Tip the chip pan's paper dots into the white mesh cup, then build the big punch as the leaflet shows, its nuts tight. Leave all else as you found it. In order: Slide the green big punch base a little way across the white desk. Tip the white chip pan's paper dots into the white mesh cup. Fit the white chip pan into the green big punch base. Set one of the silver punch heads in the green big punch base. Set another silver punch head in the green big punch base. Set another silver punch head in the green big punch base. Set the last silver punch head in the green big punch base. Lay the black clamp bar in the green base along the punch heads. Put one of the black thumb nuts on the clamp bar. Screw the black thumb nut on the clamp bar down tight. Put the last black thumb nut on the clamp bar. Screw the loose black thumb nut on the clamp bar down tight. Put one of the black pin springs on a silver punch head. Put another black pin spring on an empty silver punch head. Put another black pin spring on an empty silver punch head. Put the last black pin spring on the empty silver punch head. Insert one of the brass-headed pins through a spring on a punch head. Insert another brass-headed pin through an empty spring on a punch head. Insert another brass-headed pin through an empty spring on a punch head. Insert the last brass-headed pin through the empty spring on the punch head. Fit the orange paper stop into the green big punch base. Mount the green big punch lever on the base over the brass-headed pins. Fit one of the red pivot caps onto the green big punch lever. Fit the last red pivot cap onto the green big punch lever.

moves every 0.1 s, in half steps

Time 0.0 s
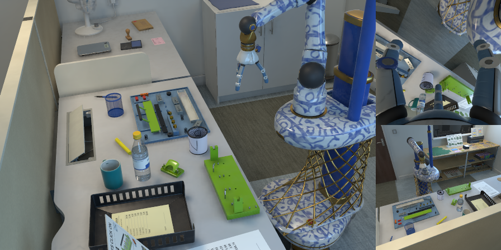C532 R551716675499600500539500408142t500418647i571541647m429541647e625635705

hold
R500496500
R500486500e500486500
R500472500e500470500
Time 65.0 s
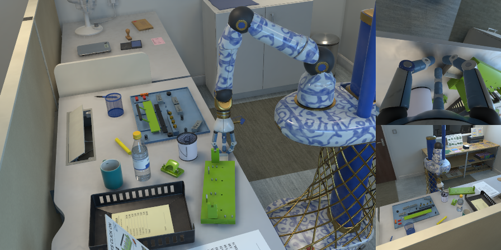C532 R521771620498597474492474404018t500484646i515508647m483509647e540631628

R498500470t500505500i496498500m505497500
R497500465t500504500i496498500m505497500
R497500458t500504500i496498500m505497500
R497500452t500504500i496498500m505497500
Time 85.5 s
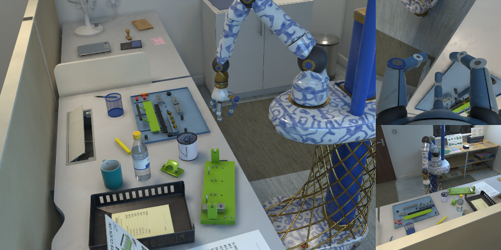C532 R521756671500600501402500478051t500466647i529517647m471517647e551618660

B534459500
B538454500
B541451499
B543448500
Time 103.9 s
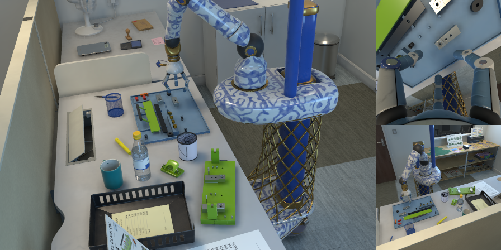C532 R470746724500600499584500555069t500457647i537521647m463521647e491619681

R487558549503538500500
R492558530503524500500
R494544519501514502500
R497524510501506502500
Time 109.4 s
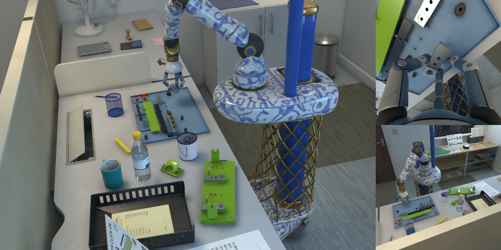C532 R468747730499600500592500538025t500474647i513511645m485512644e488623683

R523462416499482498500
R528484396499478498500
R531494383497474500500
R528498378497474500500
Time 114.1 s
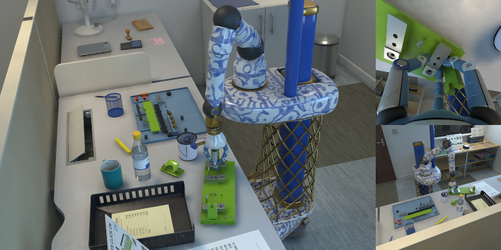C532 R511764591502600495508505600024t500474647i512511644m486511644e526623609

hold
R500504500
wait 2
Rt500508497i497495498m502496498
Rt500503499i499498499m501499499
Rt500499500i501500500m499500500
Rt500499500i501501500m499500500
R500504500t500498500i502501500m498501500
Rt500498500i503501501m497501501
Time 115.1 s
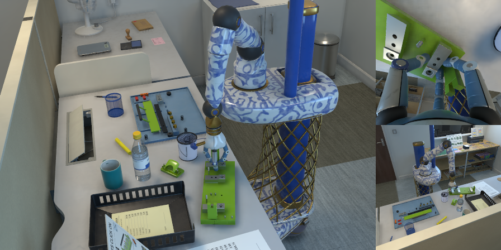C532 R511765591502600495508504600026t500472647i512511644m485513644e525623608

Rt500495500i509504502m493503501
Rt500490500i519508503m487505502
Rt500486500i527512502m483507502
Rt500491499i523510500m486506501
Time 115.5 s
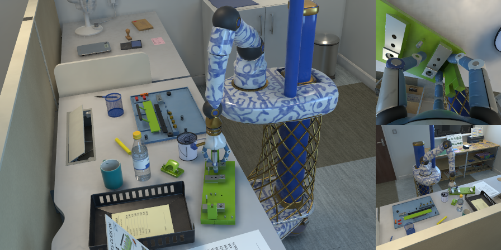C532 R511765591502600495508504600052t500462647i528518646m473517646e525623608

Ri514506500m491504500
Ri507503500
Rm498501500
R500494500i502500500
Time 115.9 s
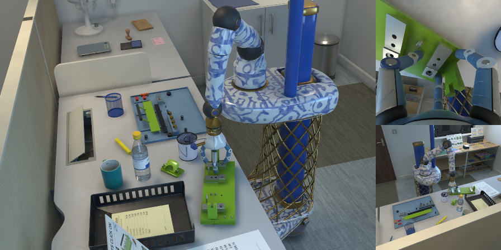C532 R511765591502600495509504600070t500458646i540523646m465521646e525623608

R500486500i500499501
R501472502i497498500m499500500
R501464502i496498500
R500474500i496499500
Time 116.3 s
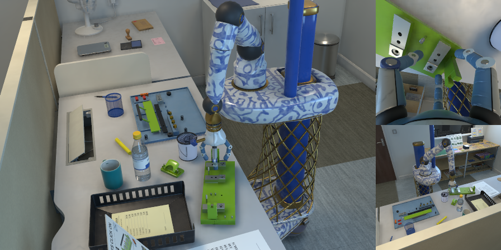C532 R511761591502600495509505600070t500458646i540522646m464521646e529619610

hold
hold
hold
R495486511500496500500t500502500i498499500m502499500
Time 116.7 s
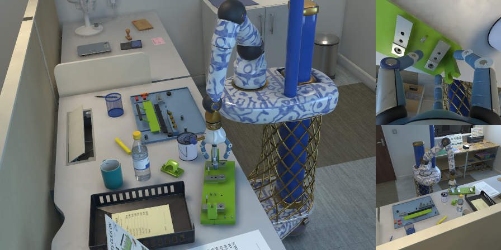C532 R511758591502600495509505600068t500458646i537521646m464521646e530619610

R490470520500492500500i497498500m503498500
R478454538500486500500t500506499i493496499m507495499
R468448555503480500500t500504500i497498500m503498500
R453462574503472500500t500504500i497498500m504498500
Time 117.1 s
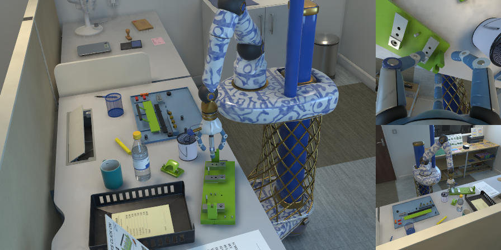C532 R507750598502600496499504600057t500463646i532519646m469518646e530611618

R442480584502466499500t500503501i498498501
R436492592500464500500t500502500i497498500m503498500
R440498598500462500500t500501500i499500500m501499500
R447500603503462500500t500502500i497499500m502499500
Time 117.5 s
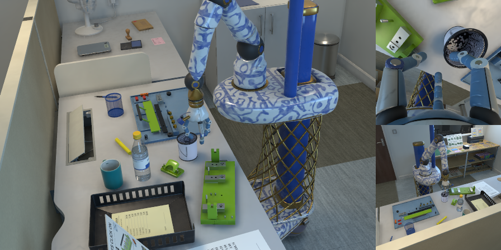C532 R496747615503600496476504597052t500465646i530517646m471517646e518608631

R452500607503462500500t500506499i493496498m506497498
R456500606501462502500t500501500i498499500m502499500
R457500611501462502500i502501501m498501501
R461500610500462500500t500497501i504502501
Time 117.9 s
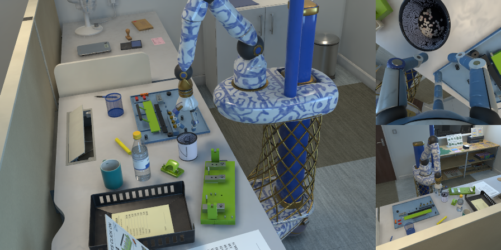C532 R485747638503600498449503586045t500468646i526515646m474515645e508607647

R463500609500464500500
R466500609501464502500
R466500609501462502500
R464500610501462502500
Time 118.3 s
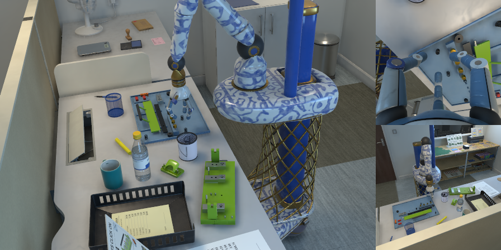C532 R477747664502600499425503566051t500466647i529517646m471517647e502608664

R460500611501462502500
R455500612501462502500
R451500610501462502500
R450500608501462502500
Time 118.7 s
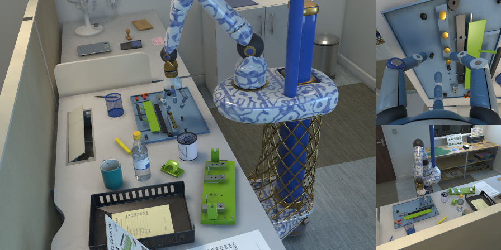C532 R467747688502600499410502543051t500466647i529517646m471517647e499611680

R450498611501460502500
R450500608501462502500e497528577
R448500609501460502500
R450500611500460503500
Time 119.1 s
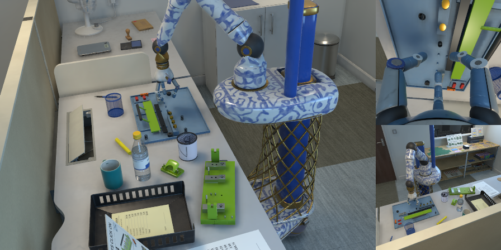C532 R456747712502600500401502515051t500466647i529517646m471517647e498617697

R452502607500462503500
R454510600501466502500
R459522587501470502500
R468538568500476503500
